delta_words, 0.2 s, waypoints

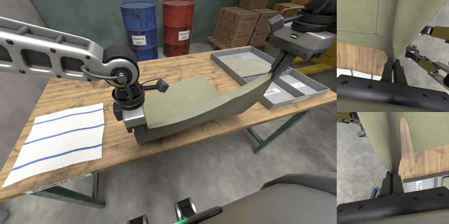R 322 214 341, 0 100 0, -30 0 96, 4. L -87 328 216, 0 100 0, 30 0 -96, 6. Base. Head -17 49. Camera 470, 0 75 66, 100 0 0

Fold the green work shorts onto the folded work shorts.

R left 3 up 5 away 10 tipaway 0 close 3 L left 2 up 3 away 4 tipaway 0 open 1
